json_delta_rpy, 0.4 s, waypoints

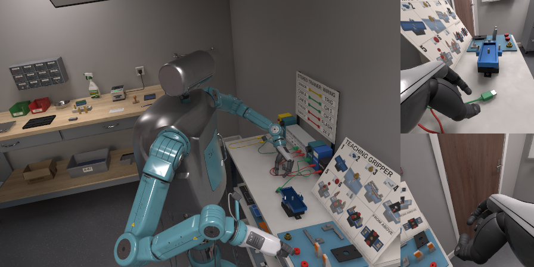R 399 -360 263, 39 60 -70, 84 -54 0, 12, tips 17 28 106, 18 66 108, 6 43 74. L 372 250 63, -27 -45 -85, -86 52 0, 13, tips 15 -27 124, 15 -66 125, 7 -44 74. Base. Camera 425 -960 933, -30 84 -45, 95 28 -13

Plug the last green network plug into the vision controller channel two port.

{"right": {"position": {"x": 0.1, "y": -0.2, "z": -0.2}, "thumb": {"thumb_x": -0.4, "thumb_y": -0.7, "thumb_z": 0.0}, "index": {"index_x": 0.0, "index_y": -0.1, "index_z": 0.0}, "middle": {"middle_x": 0.0, "middle_y": 0.1, "middle_z": -0.6}}, "left": {"position": {"x": 1.1, "y": -46.0, "z": -29.8}, "rotation": {"roll": 0.6, "pitch": 0.4, "yaw": 0.0}, "grip": 0.14, "thumb": {"thumb_x": 0.2, "thumb_y": -0.1, "thumb_z": 0.0}, "index": {"index_x": 0.1, "index_y": -0.6, "index_z": -0.2}, "middle": {"middle_x": -0.1, "middle_y": 0.1, "middle_z": -0.7}}, "base": {"forward": 0.1, "left": 0.0, "turn_left": 0.0}}
